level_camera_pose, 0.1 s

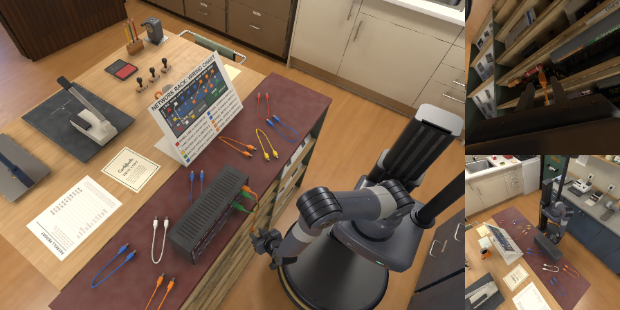R 104 1267 498, -38 68 62, -86 -3 -50, 35. Base. Camera 2005, 0 82 58, 100 0 0
R526817375462568562414497450035 B500500500

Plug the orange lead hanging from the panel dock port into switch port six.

R526818375462569562413497450038
